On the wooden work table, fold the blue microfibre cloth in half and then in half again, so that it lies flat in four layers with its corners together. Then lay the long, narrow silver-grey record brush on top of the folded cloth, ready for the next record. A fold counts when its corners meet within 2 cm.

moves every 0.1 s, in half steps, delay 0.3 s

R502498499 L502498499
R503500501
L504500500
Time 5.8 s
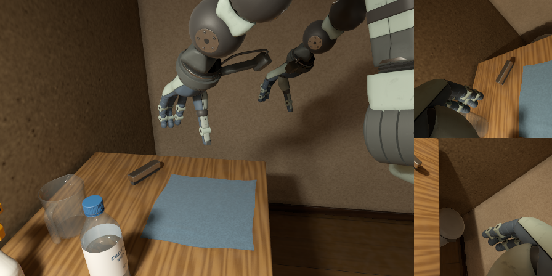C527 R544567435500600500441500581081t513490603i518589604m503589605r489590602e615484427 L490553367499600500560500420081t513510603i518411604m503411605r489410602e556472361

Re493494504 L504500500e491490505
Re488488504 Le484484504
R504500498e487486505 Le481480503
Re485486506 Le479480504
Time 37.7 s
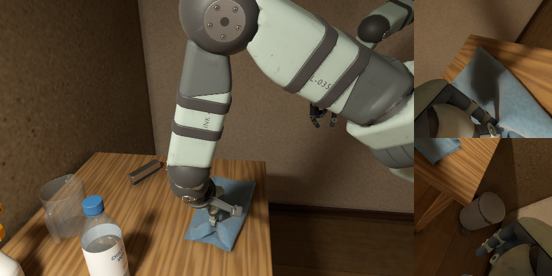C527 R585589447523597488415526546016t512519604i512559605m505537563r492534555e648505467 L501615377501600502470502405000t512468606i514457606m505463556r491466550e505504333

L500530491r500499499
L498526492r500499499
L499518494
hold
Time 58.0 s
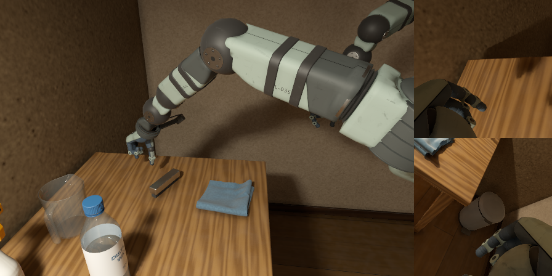C527 R585589447523597488415526546016t512519604i512559605m505537563r492534555e648505467 L450609437500600501581500441035t513493604i513428605m505464563r492467556e508521377

L550502458500494500500e499474476
L542506464499494498500
L530514475
L518520486500498500500
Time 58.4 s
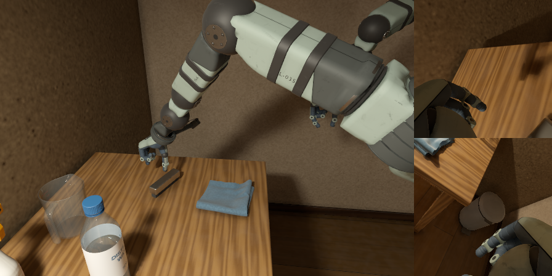C527 R585589447523597488415526546016t512519604i512559605m505537563r492534555e648505467 L461609428499600501584501446035t513493604i513428605m505464563r492467556e509511372

L508512494
hold
hold
hold
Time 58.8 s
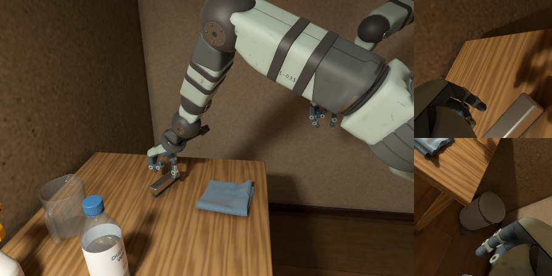C527 R585589447523597488415526546016t512519604i512559605m505537563r492534555e648505467 L467613423500600501585500448035t513493604i513428605m505464563r492467556e509510370

L502500499
L500506500
L500518500
L500522500
L500520500
L502512499
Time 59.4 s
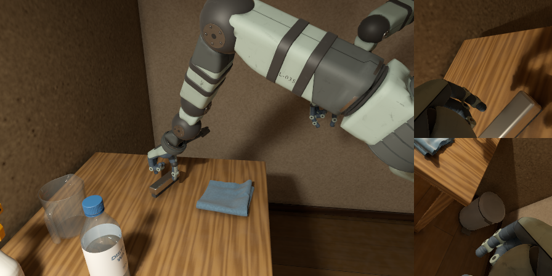C527 R585589447523597488415526546016t512519604i512559605m505537563r492534555e648505467 L467614423500600501585500448035t513493604i513428605m505464563r492467556e509510370

hold
hold
hold
L502500499
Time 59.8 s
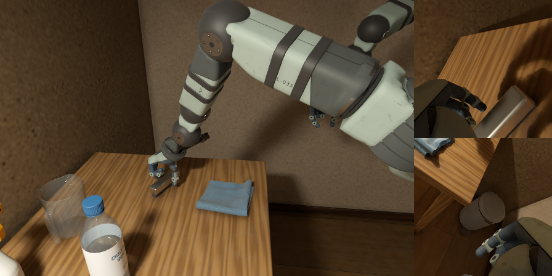C527 R585589447523597488415526546016t512519604i512559605m505537563r492534555e648505467 L467618423500600501585500448035t513493604i513428605m505464563r492467556e508514371

Lt500496500i500504500
Lt500494500i500505500
Li500505500
Lt500495500i500505500
Lt500496500i500505500
Lt500496500i500505500
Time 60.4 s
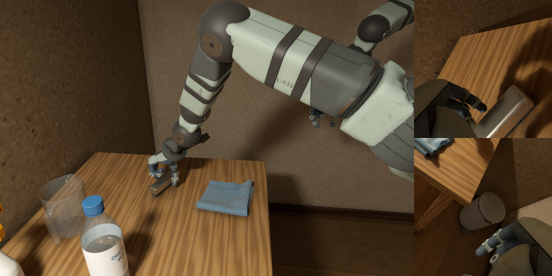C527 R585589447523597488415526546016t512519604i512559605m505537563r492534555e648505467 L467618423500600501585500448030t513491604i513431605m505464563r492467556e508514372

Lt500496500i500505500
Lt500496500i500505500
Lt500496500i500505500
Lt500496500i500505500
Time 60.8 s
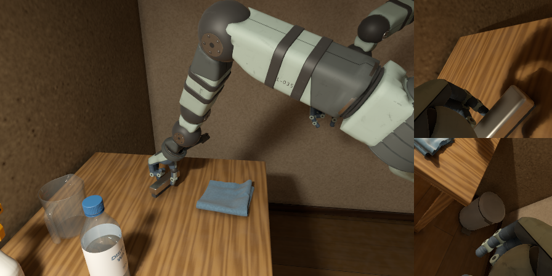C527 R585589447523597488415526546016t512519604i512559605m505537563r492534555e648505467 L467618423500600501585500448022t513485604i513437605m505464563r492467556e508514372

Lt500496500i500505500
Lt500496500i500505500
Lt500498499i500502499
Lt500494498i501507498m500500499r500500499
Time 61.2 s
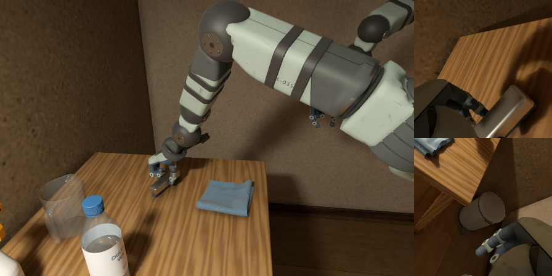C527 R585589447523597488415526546016t512519604i512559605m505537563r492534555e648505467 L467618423500600501585500448015t513481605i513443605m505464563r492467556e508514372

Lt501489497i502511496m500500497r500500497
Lt501487497i502512496
Lm500500497
Li501511497m500500497r500500498
Lr500500498
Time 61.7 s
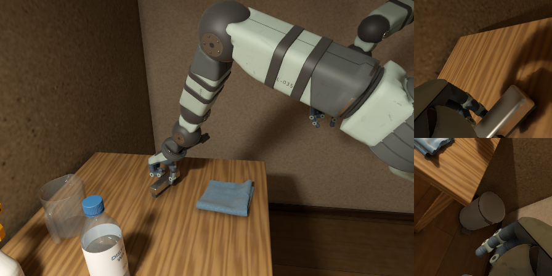C527 R585589447523597488415526546016t512519604i512559605m505537563r492534555e648505467 L467618423500600500585500448012t513479604i513445605m506464561r492466555e508514372

Lm500500497r500500498
hold
Lm500500497r500500498
hold
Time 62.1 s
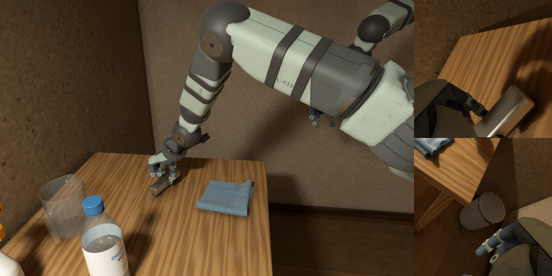C527 R585589447523597488415526546016t512519604i512559605m505537563r492534555e648505467 L467618423500600501585500448012t513479604i513445605m506464558r492466552e508514372

hold
L502494499m500499498r500499498
L502488499
L502476499
L501458497
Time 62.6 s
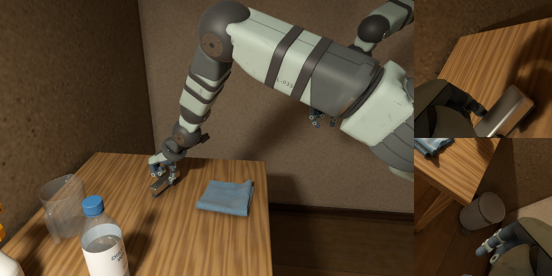C527 R585589447523597488415526546016t512519604i512559605m505537563r492534555e648505467 L467618423500600501585500448012t513479604i513445605m506464554r492466549e508514372

L501458497r500499499
hold
hold
hold
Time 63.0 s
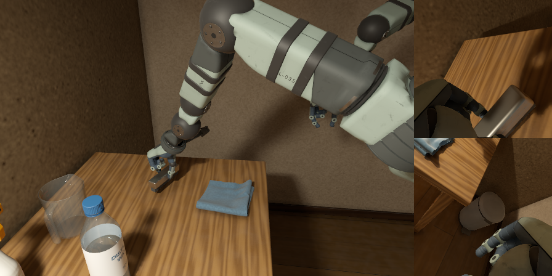C527 R585589447523597488415526546016t512519604i512559605m505537563r492534555e648505467 L466612423500600501585500448012t513479604i513445605m506463553r492465548e509510370

L502498499
L515486494500498500500
L535464489500494500500
L549462486500484500500
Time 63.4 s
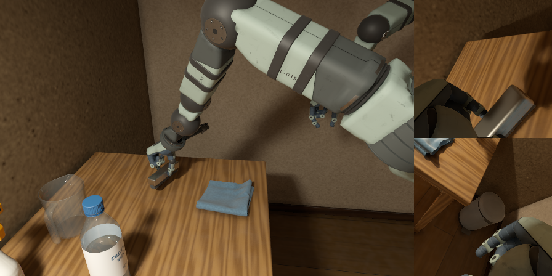C527 R585589447523597488415526546016t512519604i512559605m505537563r492534555e648505467 L466611423500600500585500448012t513479604i513445605m506463553r492465547e509509369

L555478485498468501500
L553494486498458501500
L553500486500456500500
L552502484500456500500
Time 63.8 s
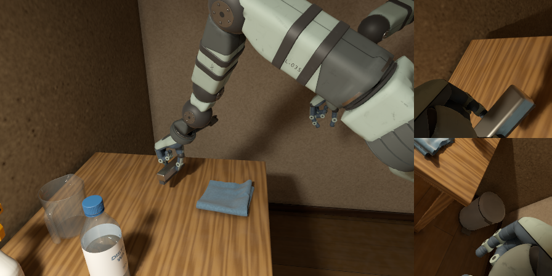C527 R585589447523597488415526546016t512519604i512559605m505537563r492534555e648505467 L474605421500600501590500456012t513479604i513445605m506463553r492465547e512503368

L552500484498456501500
L552500484498456501500
L553500486500456500500
L553502486500456500500
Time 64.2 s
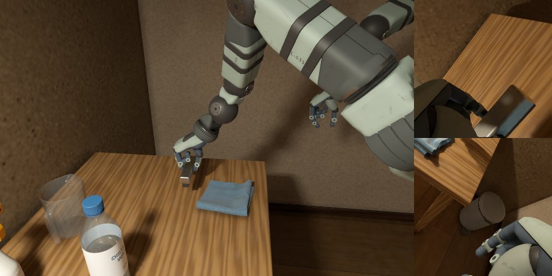C527 R585589447523597488415526546016t512519604i512559605m505537563r492534555e648505467 L486605418500600501599500489012t513479604i513445605m506463553r492465547e519501377

L552502484500458500500
L551504485500458500500
L544510486500460500500
L536522488500470500500
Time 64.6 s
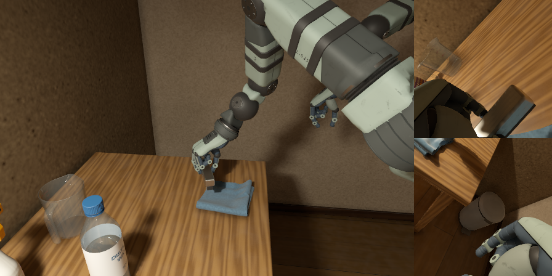C527 R585589447523597488415526546016t512519604i512559605m505537563r492534555e648505467 L498606415500600500598500522012t513479604i513445605m506463553r492465547e526502385

L525538491
L515544494
L509536495500500500500
L507520496
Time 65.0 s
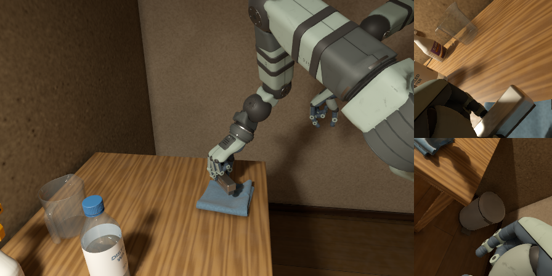C527 R585589447523597488415526546016t512519604i512559605m505537563r492534555e648505467 L507610412500600501589500546012t513479604i513445605m506463553r492465547e530505391

L504508498
hold
hold
hold
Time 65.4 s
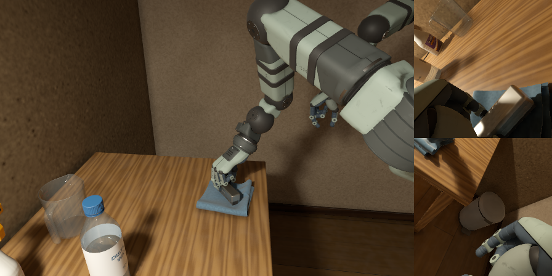C527 R585589447523597488415526546016t512519604i512559605m505537563r492534555e648505467 L509617412500600500589500546012t513479604i513445605m506463553r492465547e530511394

hold
hold
L498498496
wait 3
Lt500494499i501506499
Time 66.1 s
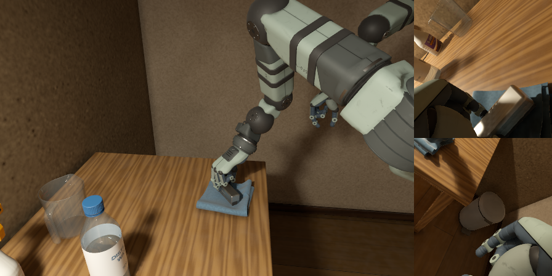C527 R585589447523597488415526546016t512519604i512559605m505537563r492534555e648505467 L508617412500600500589500546012t513479604i513445605m506463553r492465547e530512394

Lt500499500i500501500
Lt500501500i500499500
L502494499
L502482499t500501500i500499500
L501466497t500501500
L498446496t500505500i500495500e497464477
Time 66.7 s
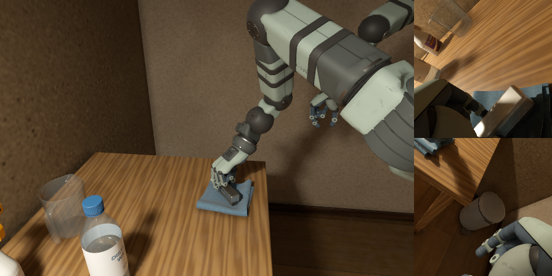C527 R585589447523597488415526546016t512519604i512559605m505537563r492534555e648505467 L508617412500600500589500546014t513480604i512444605m506463553r492465547e530511394

L490430498500502500500t500508500i500491500m500501504r500501504
L468430499500516500500t500511500i500488500m500500505r500501505
L448440500500530500500t500512500i500488500m500499506r500500506
L433452501500540500500t500512500i500488500m500500505r500501505
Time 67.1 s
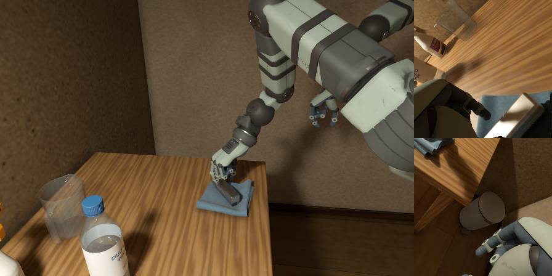C527 R585589447523597488415526546016t512519604i512559605m505537563r492534555e648505467 L508609412500600501589500546017t513482604i512442605m506463553r492465547e530506391

L424460501500542500500t500509500i500490500m500500504
L426464500500540500500m500501503r500501502
L436468502500536500500r500500501
L446472501500530500500
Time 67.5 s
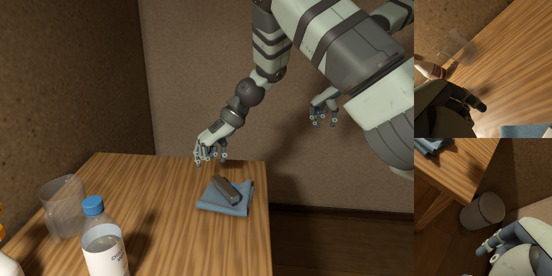C527 R585589447523597488415526546016t512519604i512559605m505537563r492534555e648505467 L497596412500600500596500527037t513495605i512427605m506463559r492465553e527496380

L459478499500522500500
L479488499500512500500
L496496500
hold
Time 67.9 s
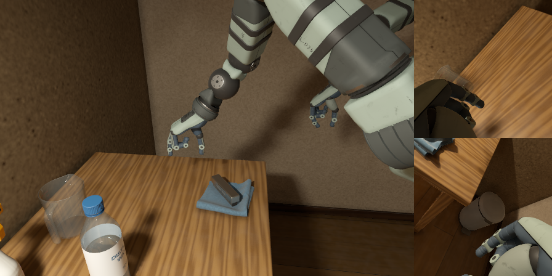C527 R585589447523597488415526546016t512519604i512559605m505537563r492534555e648505467 L482589412500600500600500500045t513500604i512421605m506464562r492466555e522492369

hold
hold
hold
L504498498
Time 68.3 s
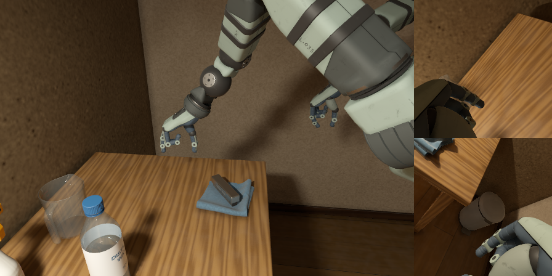C527 R585589447523597488415526546016t512519604i512559605m505537563r492534555e648505467 L479588413500600500600500495045t513500604i512421605m506464562r492466555e521491366

hold
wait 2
R468510483501496506500t500503500i500497500e467512501 L502500499
R435522466503494510500t500506500i500493500e429518499
R419526457506492511500t500510500i500493500e409518489
